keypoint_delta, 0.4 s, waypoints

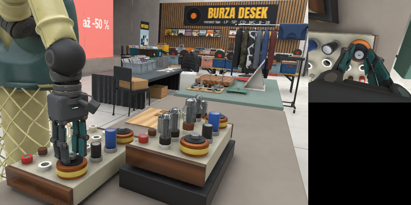R -199 278 563, 0 100 0, -63 0 -78, 36. Base. Camera 409, 1 25 97, 100 -4 0

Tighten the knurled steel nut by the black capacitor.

R500500500453501512546501490 B500500500
